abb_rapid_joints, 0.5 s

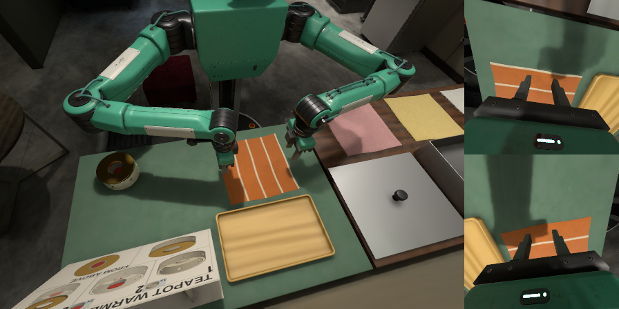R joints 86 39 -86 112 -93 93 -18, 527 -144 72, 0 -1 -100, -100 0 0, 44. L joints 86 36 -86 111 87 -93 -15, 526 115 75, 0 0 -100, 100 0 0, 44. Torso joints 530. Base. Camera 877 -215 711, -51 15 -85, 22 97 4
T_ROB_R: MoveAbsJ [86.0,39.4,-86.3,111.7,-92.5,92.5,-17.7], vmax, fine, tool0;
T_ROB_R: g_MoveTo 44.2;
T_ROB_L: MoveAbsJ [85.9,35.6,-85.7,110.9,87.1,-92.9,-14.8], vmax, fine, tool0;
T_ROB_L: g_MoveTo 43.5;
Set_torso [530.4];
Set_base [0.0,0.0,0.0];

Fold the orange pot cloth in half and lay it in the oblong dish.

T_ROB_R: MoveAbsJ [85.5,38.5,-86.5,111.3,-93.1,92.1,-17.0], vmax, fine, tool0;
T_ROB_L: MoveAbsJ [84.7,34.7,-85.4,110.4,85.9,-92.7,-14.5], vmax, fine, tool0;
Set_torso [534.5];
Set_base [-0.1,0.0,0.0];
